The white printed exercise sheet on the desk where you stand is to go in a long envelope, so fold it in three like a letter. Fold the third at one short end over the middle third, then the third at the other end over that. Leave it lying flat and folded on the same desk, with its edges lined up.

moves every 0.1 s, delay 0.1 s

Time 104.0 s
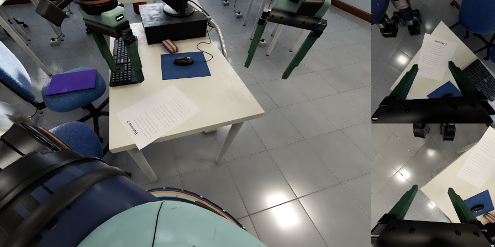C556 R551563330500600500413500550080e579515265 L463567331500600500413500549080e397516302

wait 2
L501501503501500499500
L502502506503500499500
L504503510505501498500
L506504514507502497500
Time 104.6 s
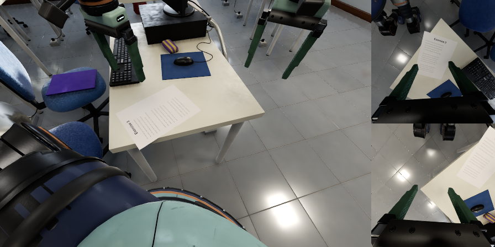C556 R551563330500600500413500550080e579515265 L464567334502600505413500550080e397517302

L507504518508502496500e498501499
L509504522510503495500e498500498
L511503526512504494500e498501498
L512502529514505493500e497504499
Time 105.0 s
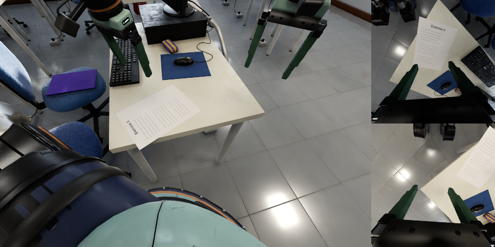C556 R551563330500600500413500550080e579515265 L467569343510598519416498554080e397517302

L513500531516506493500e496506499
L515498532518507493500e496506499
L517495533520509493500e496506499
L519491533522512493500e496506499
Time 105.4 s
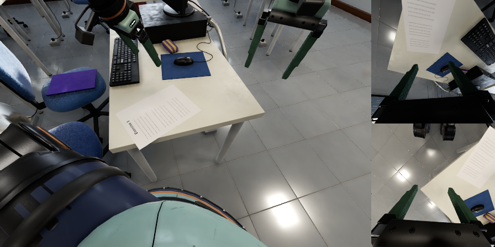C556 R551563330500600500413500550080e579515265 L474568357523588542422491562080e395519301

L521488531523514493500e496507499
L524484527524515494500e496508500
L526481522526518494500e496508499
L528478516527521494500e495509498
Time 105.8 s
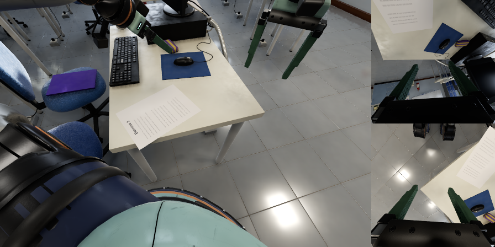C556 R551563330500600500413500550080e579515265 L484562370543565562436473572080e394522301

L530473508528523495500e495510498
L531471499530524497500e495510498
L531468490532526498500e494511498
L529467481534528499500e493512497
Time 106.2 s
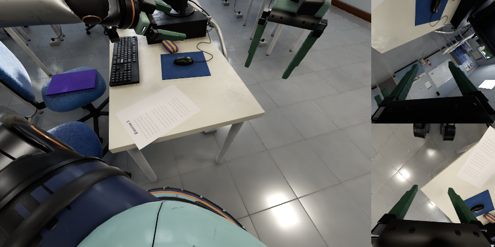C556 R551563330500600500413500549080e579515265 L497549370570533564462442572080e391525300

L525465473537528500500e493513496
L520465466541528502500
L514466460546529503500
L508471457550528505500
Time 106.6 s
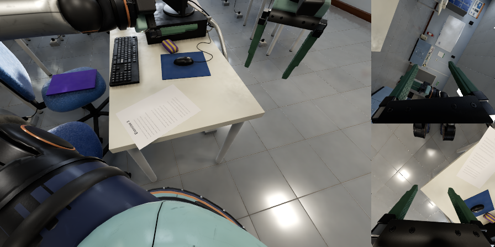C556 R551563330500600500413500550080e579515265 L506534356592503538489406533080e388531298

L503480456549524506500e494518497
L499491455549523506500e495521499
L496504458547523508500e496519501
L493515460547523509500e498515502
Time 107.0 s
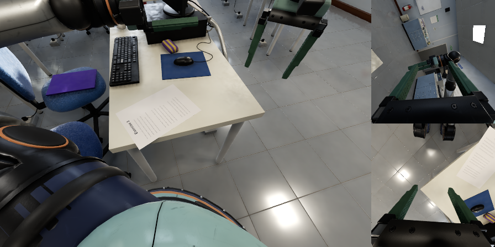C556 R551563330500600500413500549080e579515265 L505529337600498503499408462080e386538297

L490525464545522510500e499515503
L487533470542522511500e501514505
L484540477541523513500e501512507
L480544484539522515500e503510508
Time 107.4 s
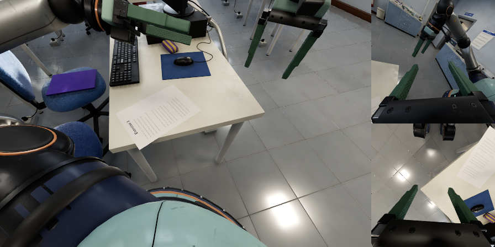C556 R551563330500600500413500550080e579515265 L500544323594524475490451414080e386544298

L477544491536522515500e504508509
L473544498534522516500e504507509
L471542505531521518500
L469538511528519518500
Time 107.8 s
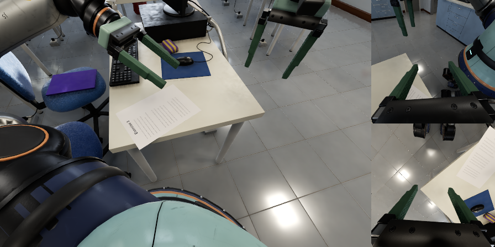C556 R551563330500600500413500550080e579515265 L488562322574560469466494406080e388547302

L466534515525518519500
L465528518522517519500e506503509
L465522520520515519500e507503510
Re499500500 L466517520517513519500e505498508
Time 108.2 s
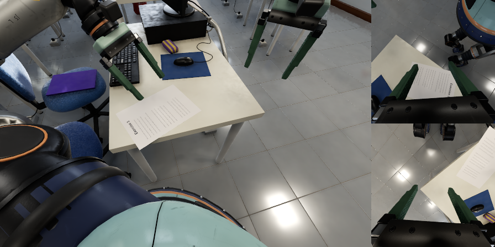C556 R551563330500600500413500550080e579515265 L473576329546586479442511419080e390549305

L468512520514512518500e506498507
L464508523515512520500e506496507
L466504520513510518500e506497506
L473501515509508515500e505498505
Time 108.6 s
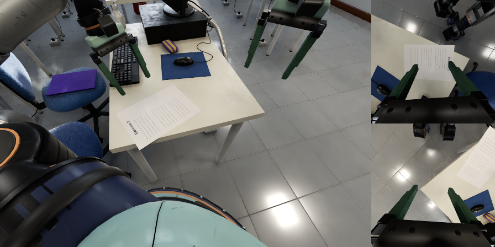C556 R551563330500600500413500550080e579515265 L459579337521597491428509431080e392548307

L478500513507506513500e504497504
Re500499500 L481498511505504511500e503496503
L485497508504503508500
L489497506503502506500
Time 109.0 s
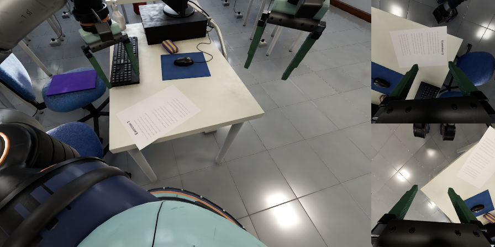C556 R551563330500600500413500550080e579515265 L451579342504600498422502437080e393547309

L493498504502501504500
L497499502501501502500
L499500501
hold
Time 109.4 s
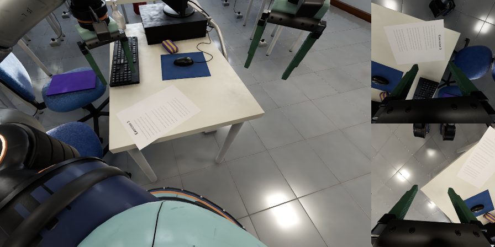C556 R551563330500600500413500550080e579515265 L449579343500600500421500439080e393547309

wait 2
R500501500
R499503502501502501500
R499507504502505503500
R498511507503508505500
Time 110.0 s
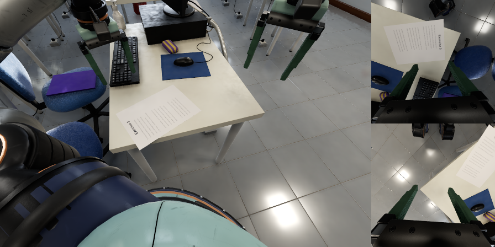C556 R550565330498600502415497553080e580516265 L449579343500600500421500439080e393547309

R497514509504511506500
R496517510505513508500
R495521510505516511500
R494523511505519513500
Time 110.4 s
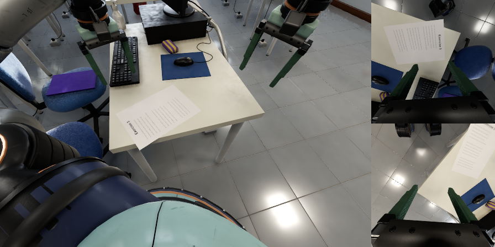C556 R549573335487599510428484568080e586520264 L449579343500600500421500439080e393547309

R491524511505522515500e519513493
R489524510504524518500e521514491
R488523508503526521500e523516490
R488523506501528524500e524518489
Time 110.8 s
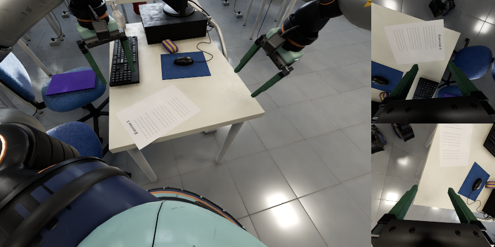C556 R544583339468591524464464586080e595526261 L449578343500600500421500439080e393547309

R487521504499529527500
R487518501496531530500
R488514498494531531500
R489511496493531534500
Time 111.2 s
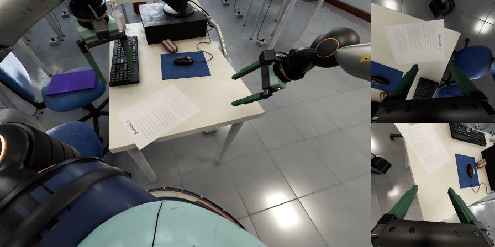C556 R539591340446574541523466591080e605535255 L449578343500600500421500439080e393547309

R491507494491531536500
R494503491489530538500
R498499489487529540500
R502497488487528540500
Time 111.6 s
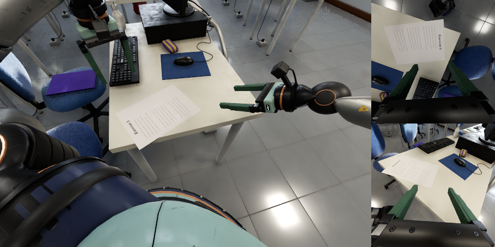C556 R536593336434547559570509571080e614544245 L449578343500600500421500439080e394547310

R506495487487527540500
R510493486487525540500e513520475
R514491485487523539500e510517476
R515490484489521538500e510515475
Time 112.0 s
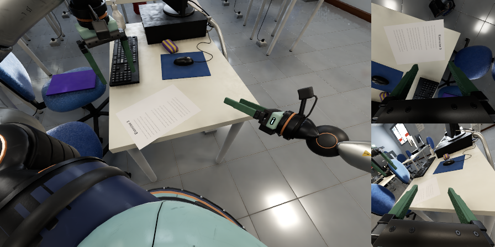C556 R540591330441522578569564535080e620552234 L449578343500600500421500439080e393547309

R518492484490519536500e507515477
R519493484491517533500e506512478
R519494485493516530500e505509481
R519495486494514527500e504508482
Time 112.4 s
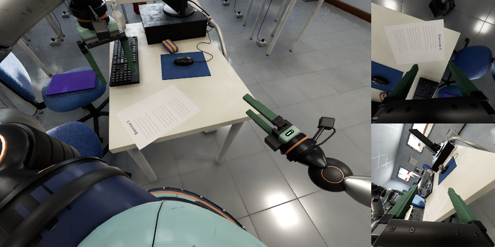C556 R548588322457507590534594509080e623557224 L449578343500600500421500439080e393547309

R517495487496512523500e503506485
R514496489497510519500e502506488
R511498491498507514500e501504491
R508499494498505510500e501500495
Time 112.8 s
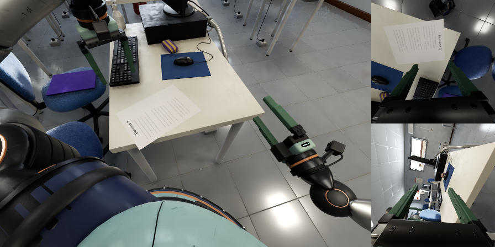C556 R555586317471501596505600501080e624559219 L449578343500600500421500439080e393547309

R505499497499503506500e501500497
hold
R500500500
hold
hold
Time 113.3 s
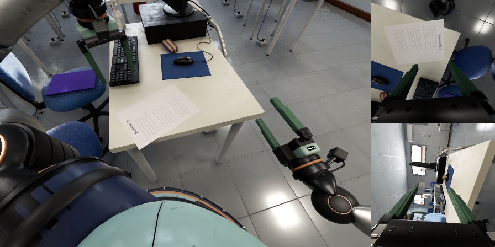C556 R556586316473500596500600500080e624559218 L449578343500600500421500439080e394547310

R500502500 L500502500
R500506500e500506499 L500506500e499503499
R500512500e500512499 L500512500e499509499
R500518500e500517500 L500518500e499515499
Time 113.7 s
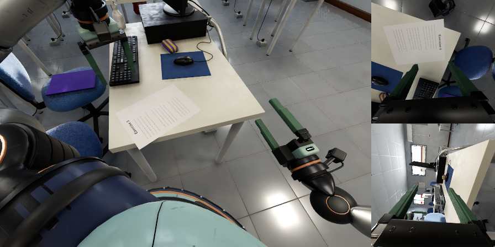C556 R556587316473500596500600500080e624560218 L449579343500600500421500439080e393547309

R500522500e500520501 L499522500e499518499
R500522500e500521500 L499522500e499519499
R500520500e500519500 L500519500e500519500
R500517500e500517500 L501517500e501518501
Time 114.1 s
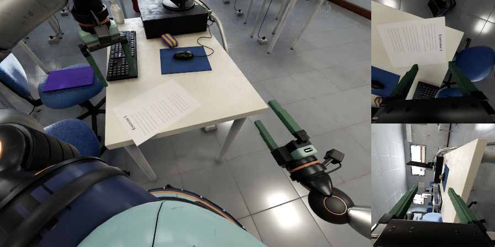C556 R556588316473500596500600500080e624561218 L449580343500600500421500439080e393547309

R500516500e500516500 L500516500e501516501
R500515500e500516500 L500515500e501516500
R500517500e500517500 L500517500e500517500
R500517500e500517500 L500518500e500517500
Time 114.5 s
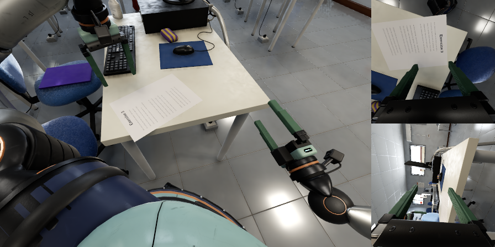C556 R556588316473500596500600500080e624561218 L449580343500600500421500439080e393547309

R500517500e500517500 L500518500e500517500
R500516500e500517500 L500516500e500517500
R500518500e500518500 L500517500e500518501
R500517500e500517499 L500517500e501518500
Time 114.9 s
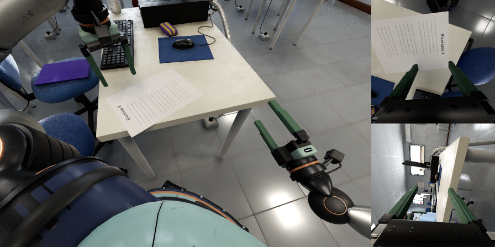C556 R556588316473500596500600500080e624561218 L449580343500600500421500439080e393547309

R500515500e500515500 L500516500e501515501
R500515500e500514500 L500515500e501514500
R500515500e500515500 L500514500e500514500
R500514500e500515500 L500514500e500514500
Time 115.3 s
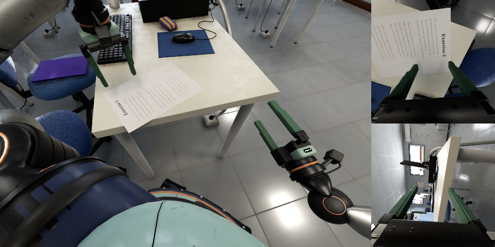C556 R556588316473500596500600500080e624561218 L449581343500600500421500439080e393547309

R500514500e501515500 L500514500e500515500
R500512500e501514499 L500512500e502517502
R500507500 L500506500e502512502
R500501500
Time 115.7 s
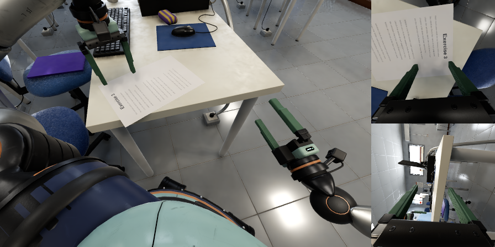C556 R556586316473500596500600500080e624560218 L449578343500600500421500439080e393546309

hold
hold
hold
R500503500500500500460 L501505497500500500460
R500504500 L501509495500500500460
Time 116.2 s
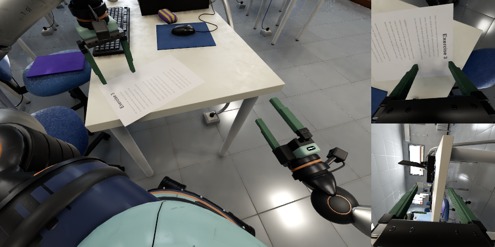C556 R556586316473500596500600500080e624560218 L449578343500600500421500439080e393546309

R501504500 L501510495500500501460
R501505500 L501509495500499500460
R501505500 L502509495500499500460
R500504500 L501510495500500500460
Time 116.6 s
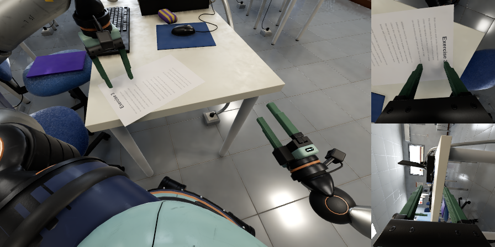C556 R556588316473500596500600500045e624561218 L449583341500600500422500438047e392547308

R501504500 L501510495500500500460
R501504500 L501510494500500500467
R501504500 L502510495
R500504500 L501509496500499500500
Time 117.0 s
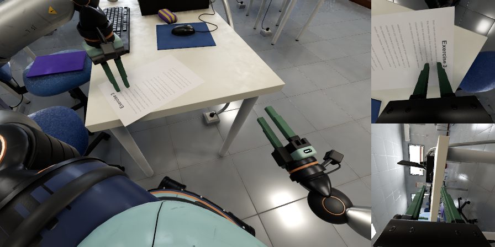C556 R557590316473500596500600500040e624562217 L450587338499600500422500438011e391548306

L500505497
R500501500
hold
hold
L501501500
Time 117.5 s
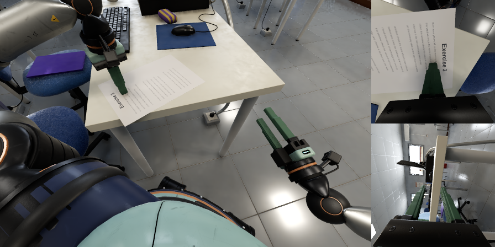C556 R557590316473500596500600500040e624562218 L450589337499600500422500437000e390548305

hold
L500502500
hold
L500502499
